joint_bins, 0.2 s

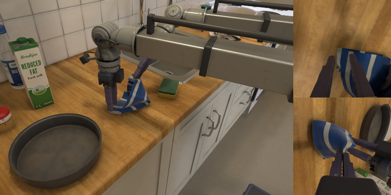R joints -21 151 153 43 -71 -164, 721 258 1015, 6 71 -70, 1 70 72, 2. L joints 16 164 149 0 -90 -170, 737 364 942, 0 0 -100, 44 -90 0, 28. Torso joints 692. Camera 282 734 1398, 51 -62 -59, -76 -65 3

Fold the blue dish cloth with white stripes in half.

128 128 128 128 128 128 0 127 128 128 128 128 129 89 128
